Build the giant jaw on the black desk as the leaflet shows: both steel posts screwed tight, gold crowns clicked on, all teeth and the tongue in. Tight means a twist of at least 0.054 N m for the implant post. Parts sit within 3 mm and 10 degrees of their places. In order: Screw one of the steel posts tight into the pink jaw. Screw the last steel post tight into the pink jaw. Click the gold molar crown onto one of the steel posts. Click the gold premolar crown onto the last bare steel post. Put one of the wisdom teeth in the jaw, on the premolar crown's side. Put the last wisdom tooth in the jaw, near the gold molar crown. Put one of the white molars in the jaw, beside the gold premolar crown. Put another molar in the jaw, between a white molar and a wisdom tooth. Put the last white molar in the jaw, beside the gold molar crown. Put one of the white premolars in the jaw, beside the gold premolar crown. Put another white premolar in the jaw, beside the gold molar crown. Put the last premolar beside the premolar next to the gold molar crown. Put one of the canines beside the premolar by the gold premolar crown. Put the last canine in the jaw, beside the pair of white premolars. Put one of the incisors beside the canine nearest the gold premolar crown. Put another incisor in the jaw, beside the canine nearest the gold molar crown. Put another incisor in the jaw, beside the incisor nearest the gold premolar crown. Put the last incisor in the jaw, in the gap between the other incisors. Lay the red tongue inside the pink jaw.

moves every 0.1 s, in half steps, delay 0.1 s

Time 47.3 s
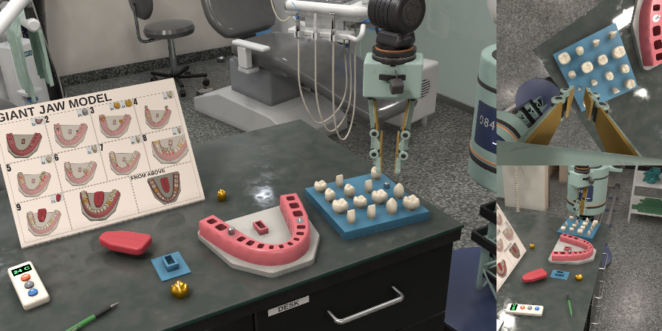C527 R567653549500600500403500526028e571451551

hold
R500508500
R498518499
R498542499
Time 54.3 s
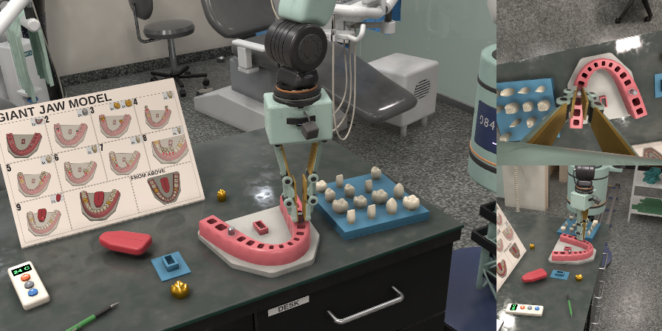C527 R513657508500600500400500498012e560468538

R500502500500584500500
R500502500500584500500
R500502500500586500500
R500502500498586499500
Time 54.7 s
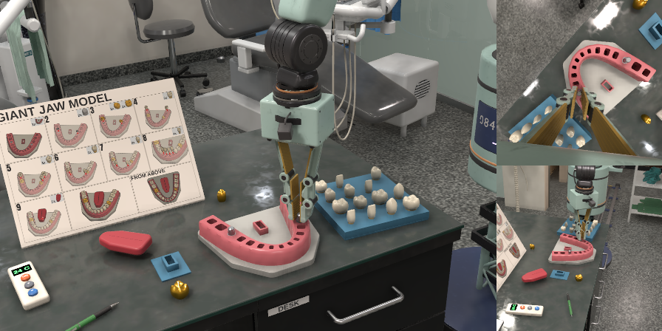C527 R513657508500600501417499556012e560468538

R500502500498584499500
R500502500500584500500
R500502500502584501500
R500502500500584500500
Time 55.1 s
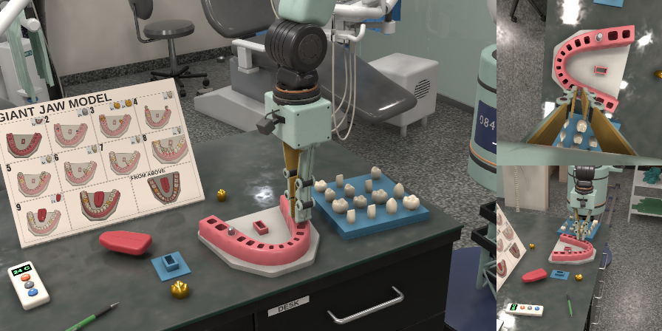C527 R513657509500600500465500594012e560468538

R500502500498584499500
R500502500498584499500
R500502500500584500500
R500502500500584500500
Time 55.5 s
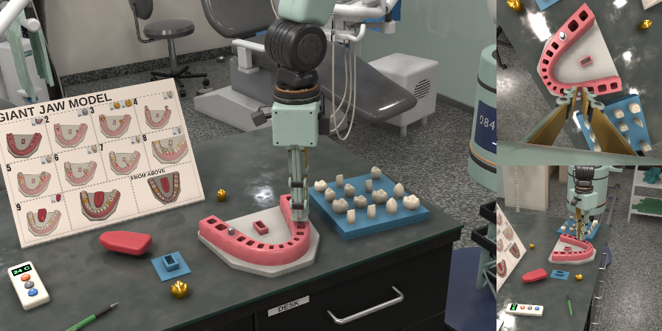C527 R513657509500600500525500597012e560468538

R500502500500586500500
R500502500500586500500
R500502500500584500500
R500502500500584500500
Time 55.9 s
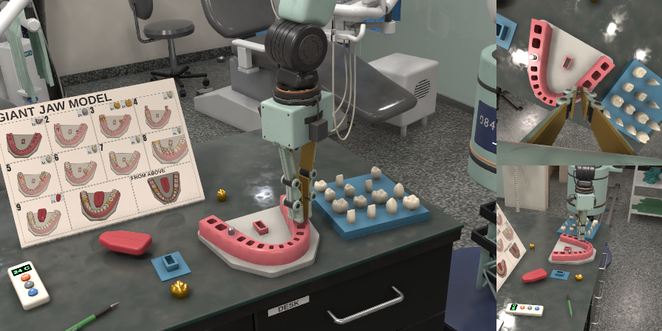C527 R513657509500600501576500564012e560468538

R500502500498584499500
R500502500500584500500
R500502500500584500500
R500502500500584500500
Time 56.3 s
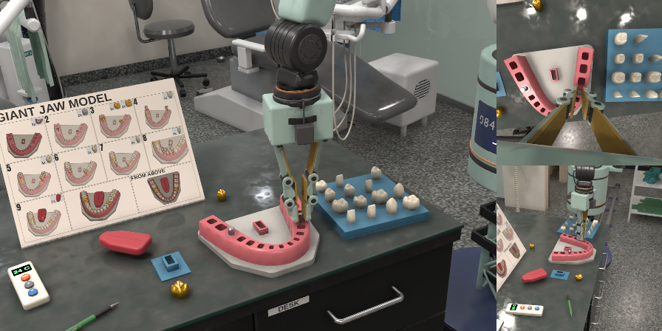C527 R513657509500600500600500509012e560468538

R500502500500584500500
R500502500500584500500
R500502500500584500500
R500502500500566500500
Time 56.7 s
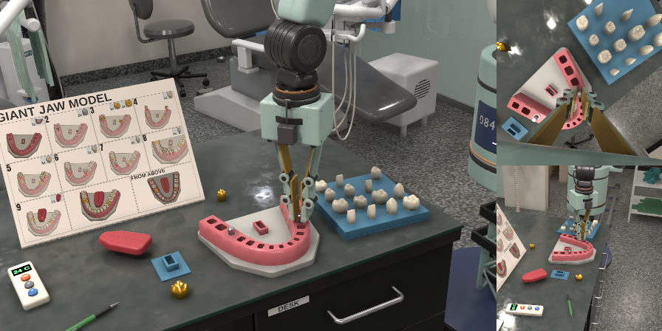C527 R513657509500600500587500450012e560468538

R500502500500534500500
hold
hold
R500502500500498500515
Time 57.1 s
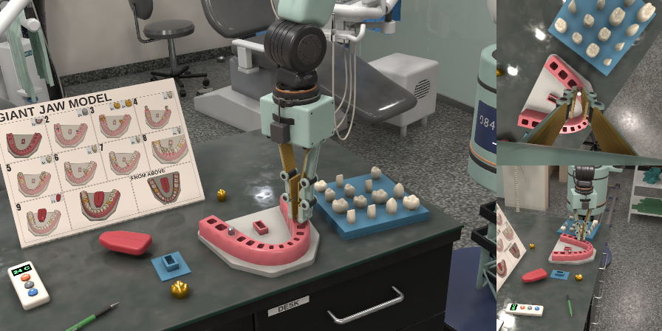C527 R513657509500600500573500432012e560468538

R500502500500498500508
hold
R500500500500500500500
hold
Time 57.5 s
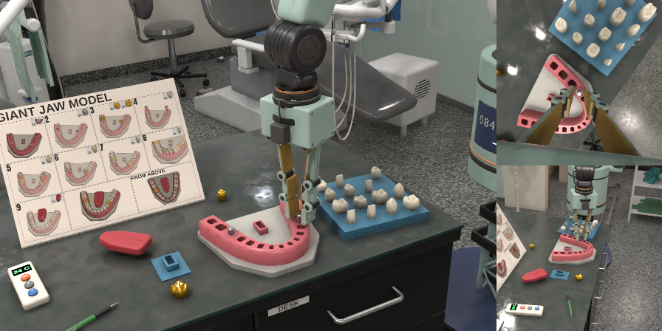C527 R513657509500600500573500432025e560468538

R500500500
R500500500500494500500
R500500500500466500500
R500500500500436500500
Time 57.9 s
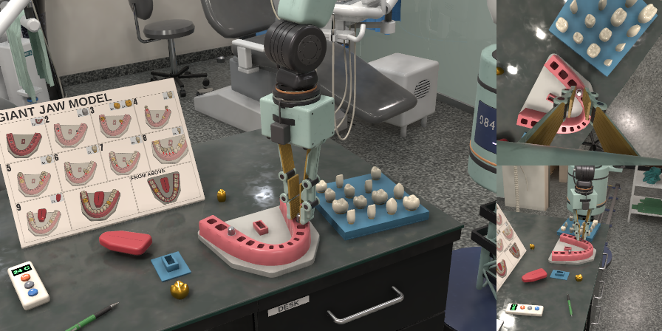C527 R513657509500600500576500435021e560468538

R500500500500420500500
R500500500500416500500
R500500500500416500500
R500500500500416500500
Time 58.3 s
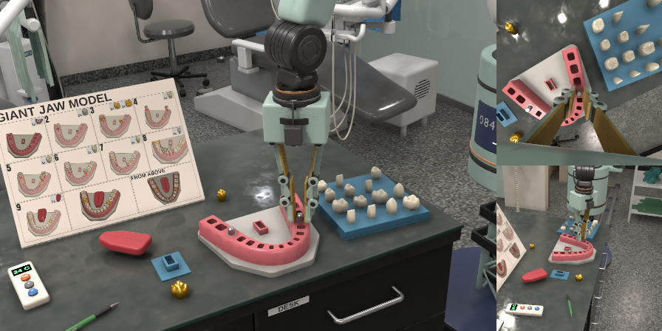C527 R513657509500600500599500486021e560468538

R500500500500418500500
R500500500500418500500
R500500500500416500500
R500500500500416500500
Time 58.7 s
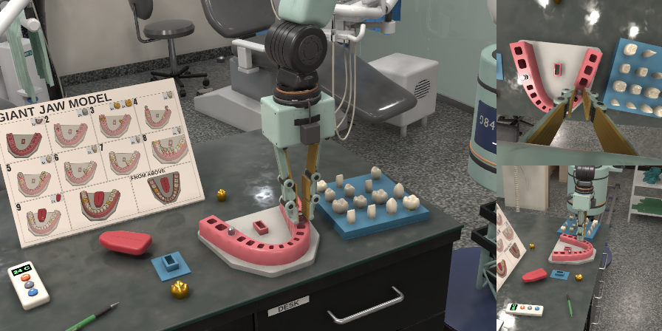C527 R513657509500600500589500545021e560468538

R500500500500416500500
R500500500500418500500
R500500500500418500500
R500500500500418500500
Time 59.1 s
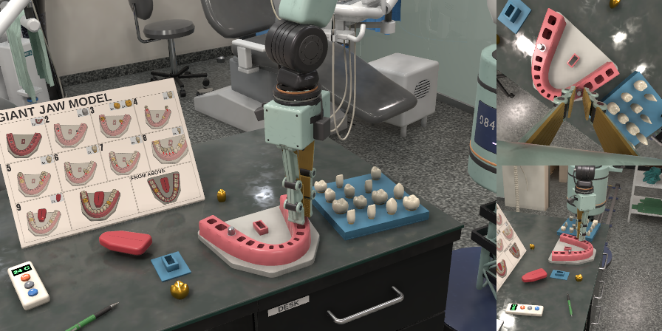C527 R513657509500600500548500588021e560468538

R500498500501416498500
R500498500501416498500
R498500499500416500500
R500502500500418500500
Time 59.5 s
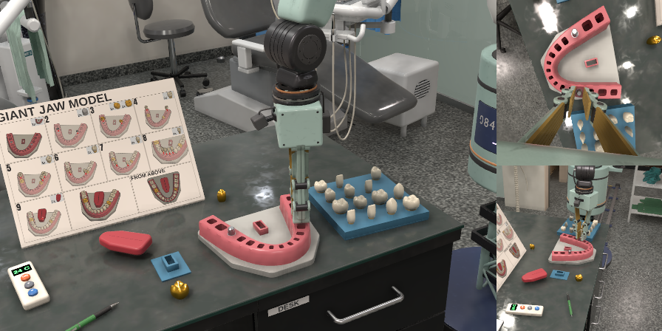C527 R513657509500600500489500599021e560468538

R500500500500418500500
R500500500500416500500
R500500500500416500500
R500500500500418500500
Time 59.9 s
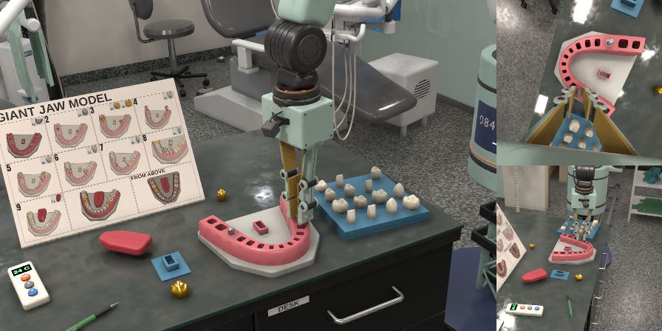C527 R513657509500600500435500576021e560468538

R500500500500418500500
R500500500500416500500
R500500500500416500500
R500500500500418500500
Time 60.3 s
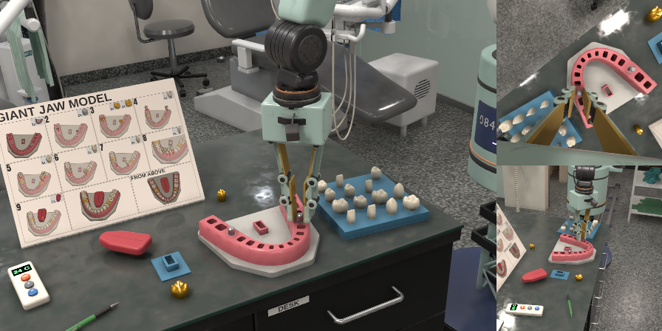C527 R513657509500600500403500525021e560468538

R500498500500418500500
R500500500500416500500
R500500500500416500500
R500500500500418500500
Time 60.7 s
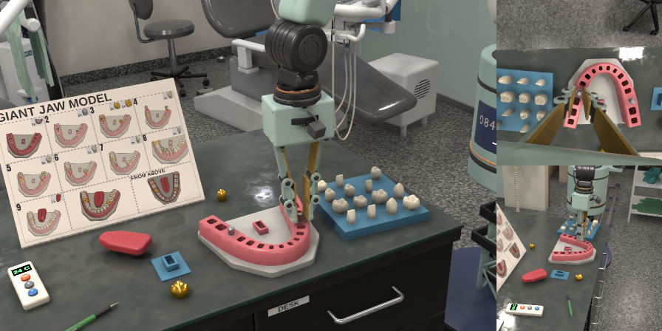C527 R513657509500600500404500473021e560468538

R500500500500418500500
R500500500500416500500
R500500500500416500500
R500500500500416500500
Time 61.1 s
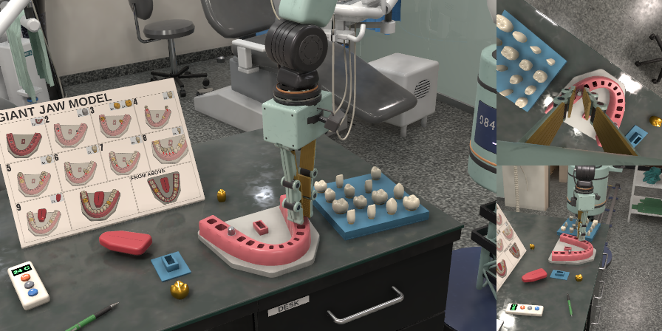C527 R513657509500600500442500419021e560468538

R500498500500418500500
R500500500501418498500
R500500500501438498500
R500500500500470500500
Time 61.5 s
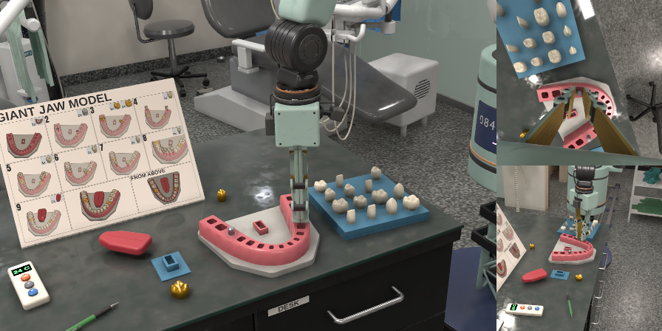C527 R513657509500600500497500400021e560468538

hold
hold
R498500499500502500488
hold
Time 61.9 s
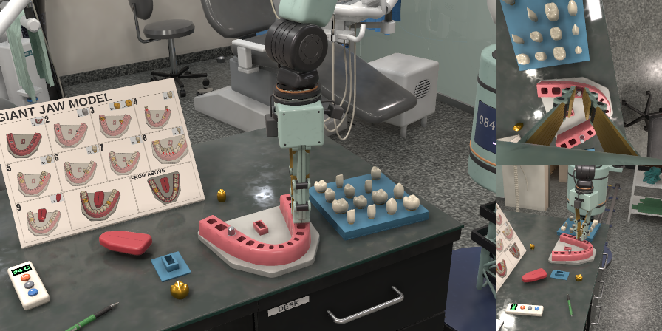C527 R513657509500600500504500400021e560468538

hold
hold
hold
R500502500500520500500
R500502500500552500490
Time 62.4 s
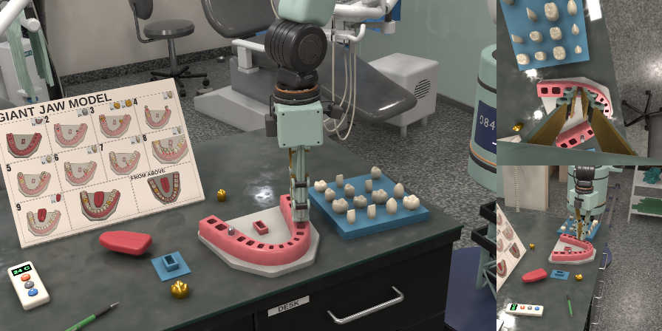C527 R513657509500600500503500400012e560468538

R500502500500576500500
R500502500500584500500
R500502500500584500500
R500502500500584500500
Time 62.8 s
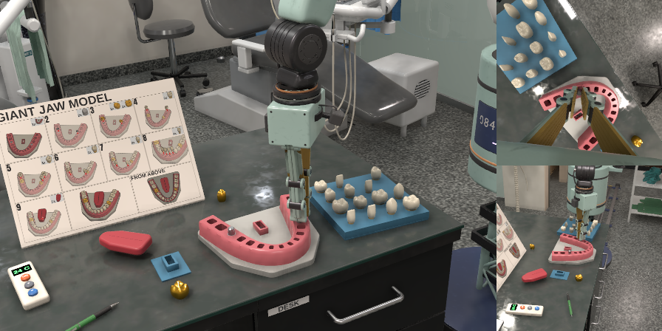C527 R513657509500600500458500409012e560468538

R500502500500584500500
R500502500500584500500
R500502500500582500500
R500502500500582500500
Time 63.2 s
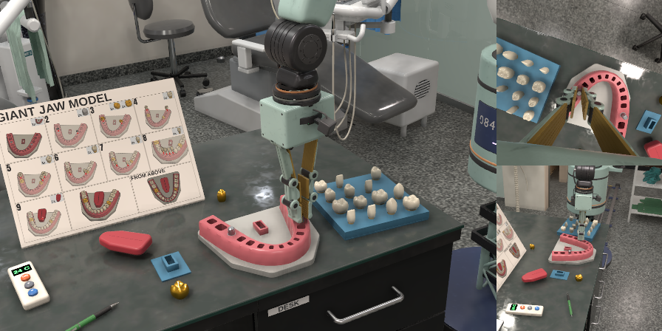C527 R513657509500600500414500449012e560468538

R500502500500584500500
R500502500500584500500
R500502500500584500500
R500502500500582500500
